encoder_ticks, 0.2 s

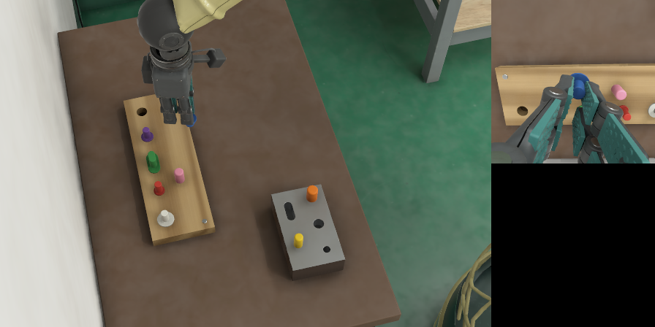R joints 133 -2 17 78 -14 -56 18, 871 -50 946, 0 0 -100, -6 100 -1, 12. Torso joints 537. Camera 632 761 2097, 8 -53 -85, -99 -13 -2
3560,2021,2242,2936,1894,1407,2248,12,537

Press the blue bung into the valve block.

3595,2012,2260,3002,1896,1433,2283,0,537
